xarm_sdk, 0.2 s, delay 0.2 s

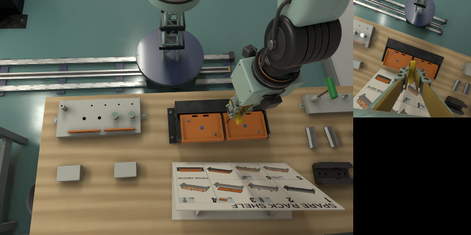R 745 128 219, 0 0 -100, -19 98 0, 17. Base. Camera 977 -108 871, -32 8 -94, 7 100 6
arm.set_servo_cartesian([744.6, 128.2, 218.8, -179.9, -0.3, -168.9])
arm.set_gripper_position(81)
base.move(0.0, 0.0, 0.0)

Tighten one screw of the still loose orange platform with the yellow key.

arm.set_servo_cartesian([754.7, 114.4, 219.9, -179.8, 0.1, -132.2])
arm.set_gripper_position(0)
base.move(0.0, -0.1, 0.0)
